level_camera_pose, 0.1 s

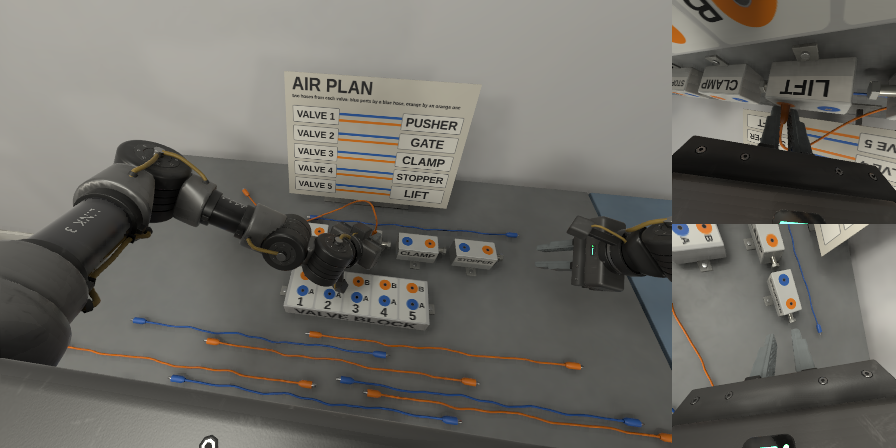R 400 507 295, -22 86 45, 21 -41 89, 22. L 87 602 409, 50 58 65, -79 0 61, 11. Base. Camera 671, 0 81 59, 100 0 0
R600627324478586545521459589022 L522650352550558565421500561011 B500500500

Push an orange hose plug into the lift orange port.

L522650352550558565421500561026
